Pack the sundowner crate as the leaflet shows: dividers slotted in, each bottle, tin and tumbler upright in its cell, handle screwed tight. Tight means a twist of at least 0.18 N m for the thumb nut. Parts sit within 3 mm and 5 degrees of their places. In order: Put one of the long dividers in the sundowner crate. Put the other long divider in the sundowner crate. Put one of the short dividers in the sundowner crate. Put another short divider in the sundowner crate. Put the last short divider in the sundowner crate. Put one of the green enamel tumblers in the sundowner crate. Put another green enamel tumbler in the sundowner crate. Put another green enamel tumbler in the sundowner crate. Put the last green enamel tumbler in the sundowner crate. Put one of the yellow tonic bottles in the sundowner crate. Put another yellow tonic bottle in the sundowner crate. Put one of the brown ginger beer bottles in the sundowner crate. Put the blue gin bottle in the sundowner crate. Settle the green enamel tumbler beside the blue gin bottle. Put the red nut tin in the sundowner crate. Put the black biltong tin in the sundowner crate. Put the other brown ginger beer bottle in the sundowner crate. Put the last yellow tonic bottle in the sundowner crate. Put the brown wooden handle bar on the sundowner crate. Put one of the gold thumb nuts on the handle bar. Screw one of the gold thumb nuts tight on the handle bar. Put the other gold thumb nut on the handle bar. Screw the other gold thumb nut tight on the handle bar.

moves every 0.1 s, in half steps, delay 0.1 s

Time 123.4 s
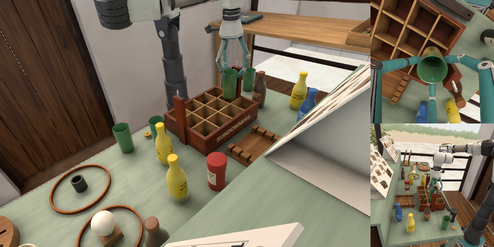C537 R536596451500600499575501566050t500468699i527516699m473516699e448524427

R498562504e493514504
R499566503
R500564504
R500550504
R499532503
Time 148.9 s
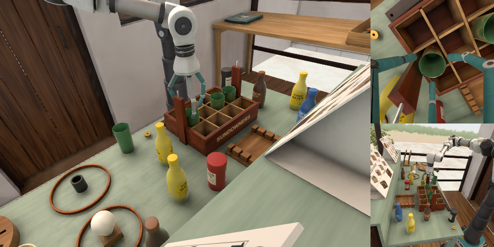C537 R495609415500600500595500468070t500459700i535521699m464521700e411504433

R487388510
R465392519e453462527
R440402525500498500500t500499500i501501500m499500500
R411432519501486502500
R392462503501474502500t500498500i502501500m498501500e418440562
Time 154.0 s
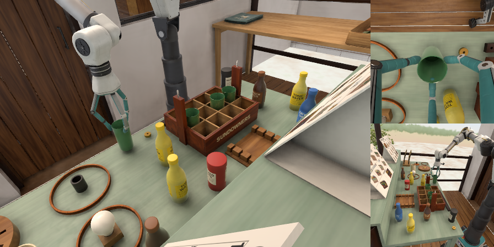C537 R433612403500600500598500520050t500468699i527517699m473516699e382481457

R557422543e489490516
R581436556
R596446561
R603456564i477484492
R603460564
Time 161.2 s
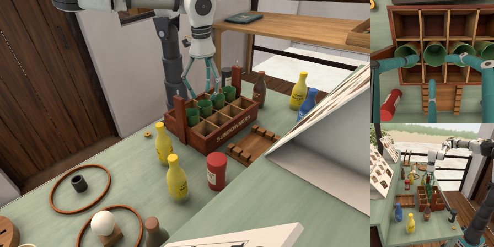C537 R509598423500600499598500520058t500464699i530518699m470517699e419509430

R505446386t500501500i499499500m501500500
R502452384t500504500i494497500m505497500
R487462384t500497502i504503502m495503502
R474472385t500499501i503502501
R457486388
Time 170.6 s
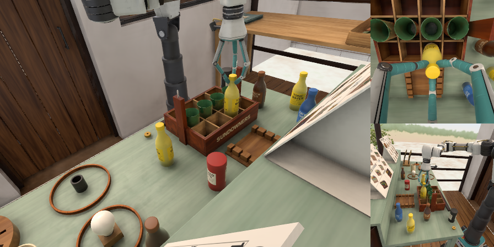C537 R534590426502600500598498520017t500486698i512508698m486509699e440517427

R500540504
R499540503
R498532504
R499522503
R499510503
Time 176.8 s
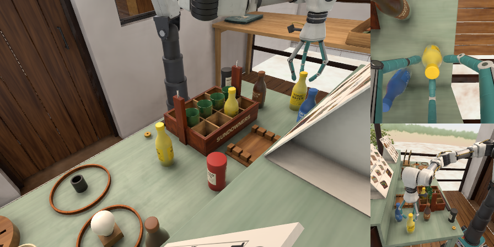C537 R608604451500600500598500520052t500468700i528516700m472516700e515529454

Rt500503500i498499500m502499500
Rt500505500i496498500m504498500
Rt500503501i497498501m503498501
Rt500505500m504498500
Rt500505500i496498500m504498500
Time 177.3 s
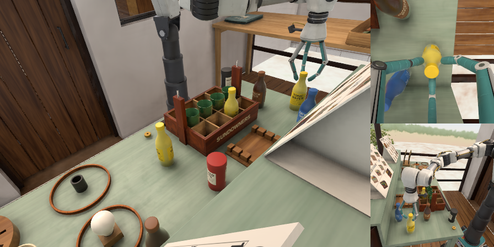C537 R608605451500600500598500520037t500475699i522512700m478512699e515529455

Rt500505500i495497500m504498500
Rt500505500m504498500
Rt500505500i496498500m504498500
Rt500505500i496497500m504497500
Rt500499500i496497500m504497500
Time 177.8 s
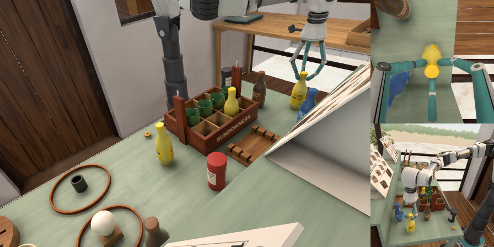C537 R608605451500600500598500520023t500483700i515509700m484510699e515529455

Rt500499500i496497500m499500500
Rt500510497i490494496m510494496
Rt500523492i475486488m526485488
Rt500525490i471484485m530483486
Ri472484486
Rt500522492i473484487
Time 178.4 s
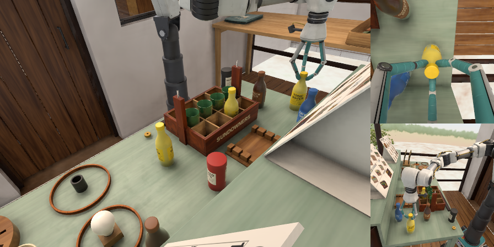C537 R608605451500600500598500520018t500485699i512507699m486509699e515529455

Rm529482487
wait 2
R499486503
R499472503
R498452504t500523491i471483485m531480485
R494436501t500526489i467480482m535478482
R477428493t500530488i464478480m538476479
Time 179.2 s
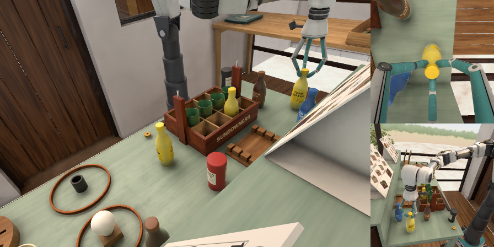C537 R608600451500600500598500520017t500485698i512507699m486509699e515528454

R458428481t500531487i462478479m540475478
R436430469i462478478e447474448
R423434463
R419436460
R419440460
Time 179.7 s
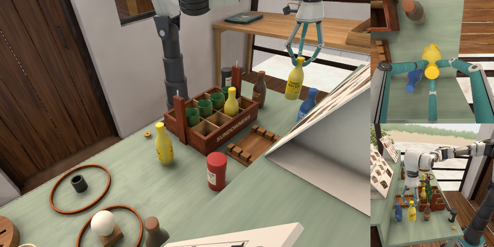C537 R597586445501600500598499520017t500486698i511507699m486510699e506523445

R416446462
R411450463
R404462465
R395472466e404486458
R387484469
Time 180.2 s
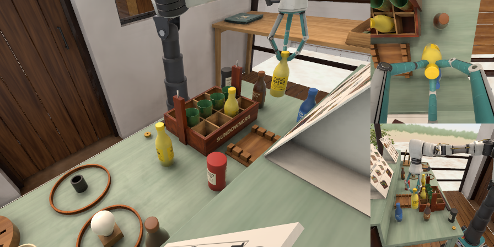C537 R578576436501600500598499520017t500486698i511507699m486510699e488520434

R385494474
R397506493
R413514511
R431520526
R444522535
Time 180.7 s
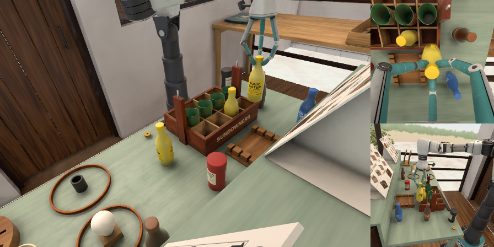C537 R557577432501600500598499520017t500486698i511507699m486510699e465519427

R457520533
R467514527
R480508517i462479479m540474477
hold
hold
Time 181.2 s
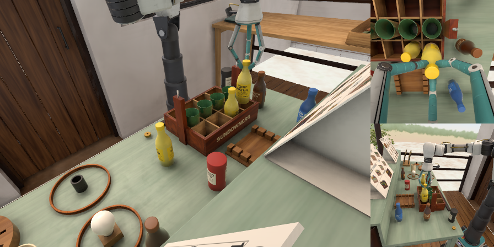C537 R547582438501600500598500520017t500486698i511507699m486510699e457520427

hold
R500496504
R501500506497500499500
R501508506
R499514506
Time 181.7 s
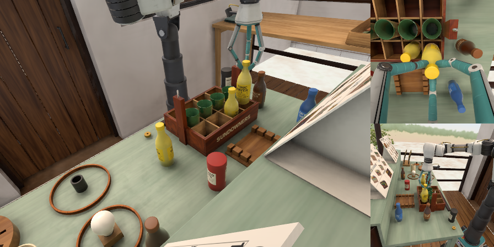C537 R548583438501600499598500520017t500486698i511507699m486510699e457520427

R499518506499500498500
R498522504
R498526504
R498532504
R500538504
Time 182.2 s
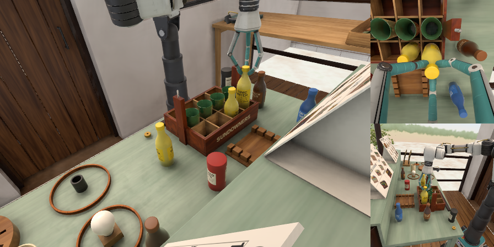C537 R547588438501600499598499520017t500486698i511507699m486510699e456522427

R500542504
R500544504
R499546506e496512500
R499536506
R499524503
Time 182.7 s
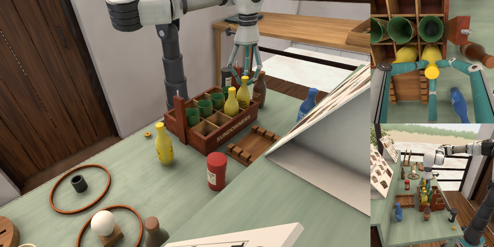C537 R548599438501600499598499520017t500486698i511507699m486510699e456526428

R499510503
R498506501
hold
hold
hold
R499500503t500515495i480489492m521485491
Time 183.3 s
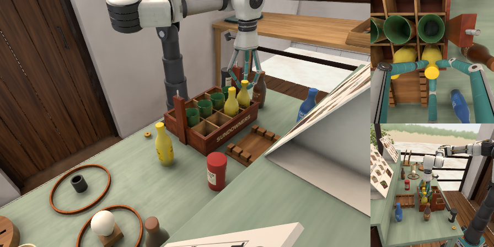C537 R548602438501600499598499520017t500486698i511507699m486510699e456527428

Rt500500501i500500501m500500501
Rt500499500i501500500m499500500
Rt500499500i501501500m499501500
R499500503t500499499i501501499m499501499
Rt500498499i501501499m498501499
Rt500491500i510505500m493503500
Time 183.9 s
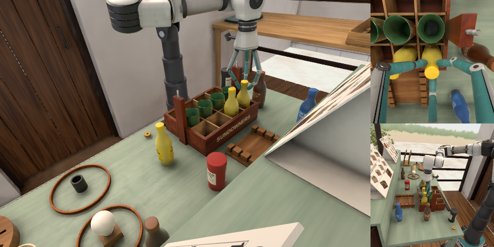C537 R548602438501600499598499520023t500482699i514509699m484511699e456527428

Rt500484501i513507501m489505501
Rt500488501m492504501
Rt500495500
Rm499500500
Rt500501500
hold
Rm499500500
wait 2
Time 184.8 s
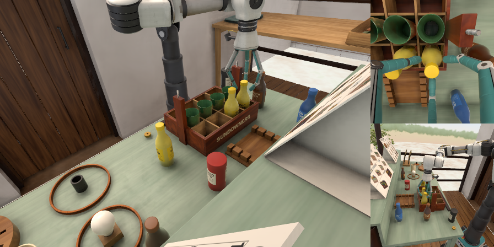C537 R548602438501600499598499520049t500469699i527516700m473515700e456527428

R499482503
R501462502
R502438503
R509424506
R532424525
R559436546501500502500
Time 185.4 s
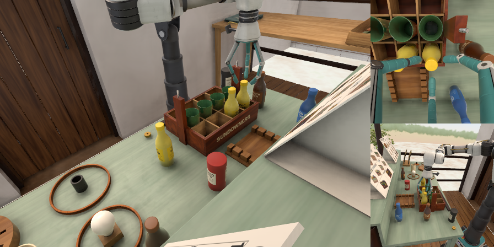C537 R548594438502600499598499520050t500469699i527516700m473515700e456524427

R578460569502500503500
R585482584e600508521
R577508591
R564528590
R543548570
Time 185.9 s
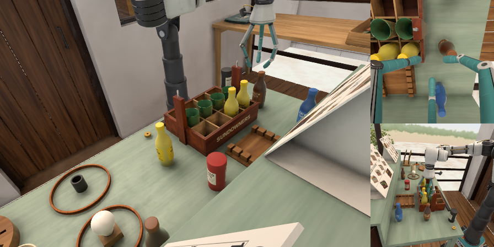C537 R563586452500600500598500520050t500469699i527516700m473515700e475525431

R524558544
R509564518
R501562506
R500552500
R498540501
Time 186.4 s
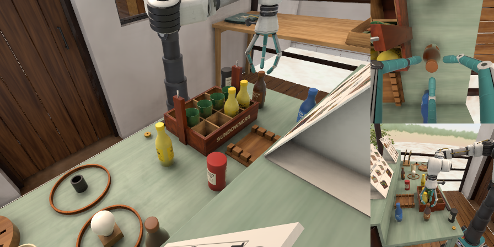C537 R570599461500600500598500519050t500469699i527516700m473515700e482532435

R499522503
hold
hold
hold
R500496500t500502501i499499500m502499500
R502496499t500504499i493496498m507496498
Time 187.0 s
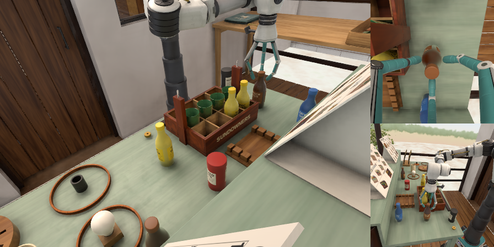C537 R570604461500600500598500520050t500469699i527516700m473515700e481534436

Rt500501500i498499500m502499500
Rt500505500i496498500m504498500
Rt500503501i497498501m503499501
R499498503t500505500m504498500
Rt500505500i496498500m504498500
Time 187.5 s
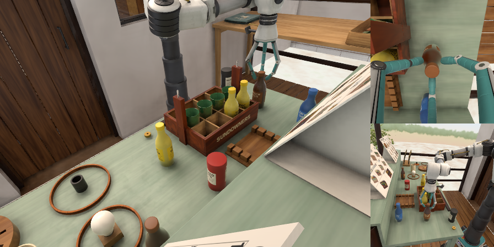C537 R570604460500600500598500520038t500474700i522513699m478513699e482534436

Rt500505500i496497500m504497500
Rt500505500i496497500m504497500
Rt500505500i496498500m504497500
Rt500505500i495498500m504498500
Rt500505500i495498500m505498500
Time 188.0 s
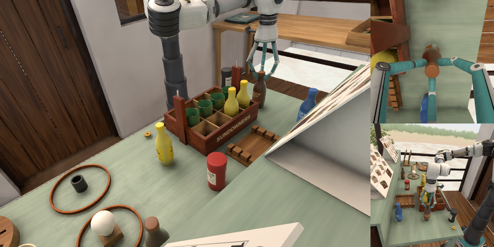C537 R570604460500600500598500520023t500482700i515509700m484509700e482534436

Rt500503499i497498499m504498499
Rt500515494i482489492m519489492
Rt500526488i468481483m533481483
Rt500532485i460477477m541476477
Ri461477478
Rt500530487
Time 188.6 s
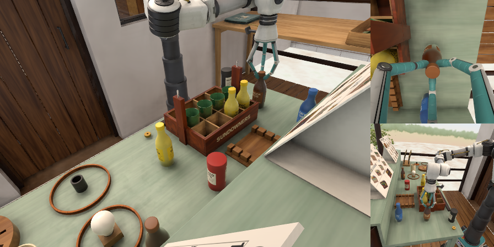C537 R570605460500600500598500520017t500486698i513508699m486508699e482534436

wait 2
R498484501
R500472500
R501452497
R503440493
R504428476
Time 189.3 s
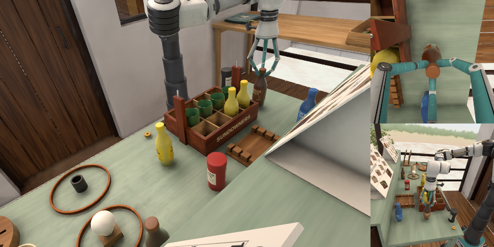C537 R570600460500600500598500520017t500486698i513508699m486509699e482533435

R511424456
R514426435t500529488i460478478m540475477
R516434422e503458489
R515436413
R510438409
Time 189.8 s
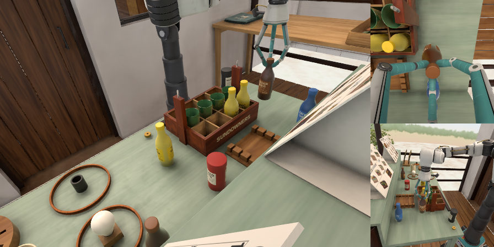C537 R573586447500600500598500520017t500486698i512508699m486509699e483525433

R493446408
R468458407
R440474410
R421484413
R410490419
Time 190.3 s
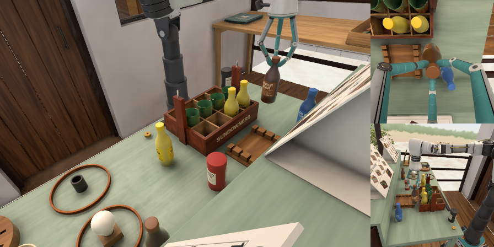C537 R568577426500600500598500520017t500486698i512508699m486509699e478519430

R406492419
R406490419e415482484
R405490425
R398492441
R389496465
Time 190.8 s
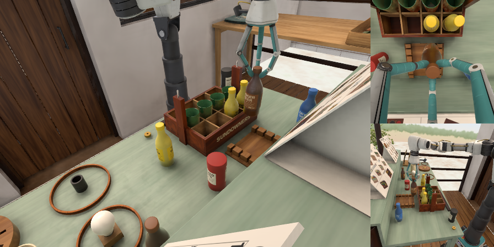C537 R547576408500600500598500520017t500486698i512508699m486509699e459516426

R386502497t500528489i460479478m541475476
R394506525
R417514544
R440518548
R462518542
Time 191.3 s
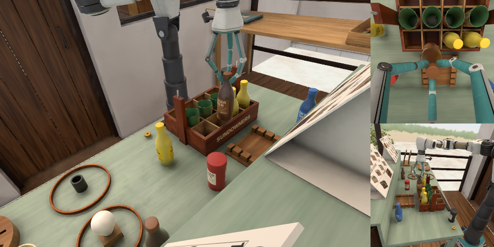C537 R525579409501600499598500520017t500486698i512508699m486508699e436512426

R475514532501500502500
R485506521
hold
hold
hold
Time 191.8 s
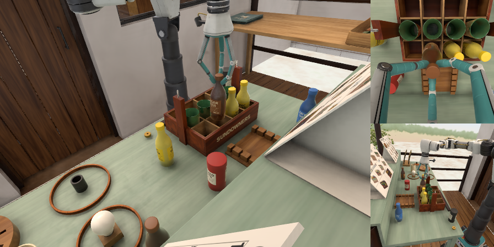C537 R521582414500600500598500520017t500486698i512508699m486508699e429511427

R499496503
R497498502501500497500
R497500502500500496500
R497502502499500494500
R498508504
